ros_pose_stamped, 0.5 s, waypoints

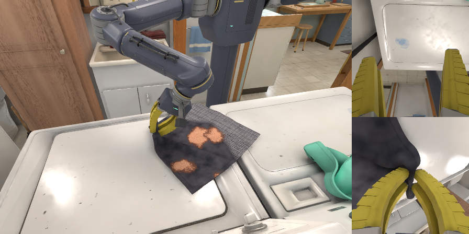R 440 -599 53, -21 -48 -85, -30 -80 52, 6. L 710 174 286, 0 0 -100, -8 -100 0, 110. Camera 900 -733 497, -70 32 -63, 42 91 -1
right_pose: {position: {x: 0.4399, y: -0.5992, z: 0.0534}, orientation: {x: 0.946, y: -0.176, z: -0.059, w: 0.265}}
right_gripper: {position: 0.0060}
left_pose: {position: {x: 0.7102, y: 0.1737, z: 0.2856}, orientation: {x: -0.999, y: 0.038, z: 0.000, w: 0.000}}
left_gripper: {position: 0.1101}

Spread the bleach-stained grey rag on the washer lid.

right_pose: {position: {x: 0.4630, y: -0.5392, z: 0.0274}, orientation: {x: 0.949, y: -0.179, z: -0.057, w: 0.254}}
right_gripper: {position: 0.0241}
left_pose: {position: {x: 0.7102, y: 0.1735, z: 0.2856}, orientation: {x: -0.999, y: 0.038, z: 0.000, w: 0.000}}
